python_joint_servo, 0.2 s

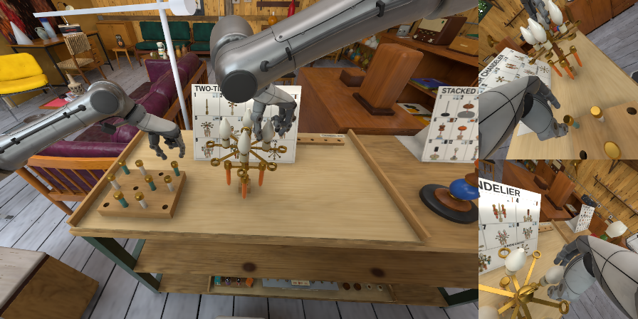R joints 125 40 -98 118 104 -98 155, 548 -59 1060, 0 0 -100, 47 -88 0, 47, tips 13 19 134, 25 82 135, 7 82 135, -11 44 71. L joints 49 68 -34 116 101 -71 -22, 582 246 936, 0 0 -100, -26 97 0, 21, tips 14 -25 135, 16 -78 136, 7 -47 80, -11 -44 71. Torso joints 627. Base. Camera 139 5 1332, 74 3 -67, 4 -100 0
right.servo_j([2.173, 0.704, -1.707, 2.062, 1.821, -1.703, 2.708])
right.gripper.move(0.047)
right.move_thumb(0.013, 0.019, 0.134)
right.move_index(0.025, 0.082, 0.135)
right.move_middle(0.007, 0.082, 0.135)
right.move_ring(-0.011, 0.044, 0.071)
left.servo_j([0.863, 1.192, -0.594, 2.021, 1.758, -1.246, -0.388])
left.gripper.move(0.021)
left.move_thumb(0.014, -0.025, 0.135)
left.move_index(0.016, -0.078, 0.136)
left.move_middle(0.007, -0.047, 0.080)
left.move_ring(-0.011, -0.044, 0.071)
torso.move(0.627)
base.move(0.000, 0.000, 0.000)

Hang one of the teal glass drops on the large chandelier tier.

right.gripper.move(0.046)
right.move_thumb(0.014, 0.019, 0.135)
right.move_ring(-0.011, 0.043, 0.070)
left.servo_j([0.828, 1.186, -0.605, 2.028, 1.730, -1.222, -0.401])
left.gripper.move(0.018)
left.move_thumb(0.014, -0.028, 0.135)
left.move_index(0.016, -0.073, 0.136)
left.move_middle(0.007, -0.047, 0.079)
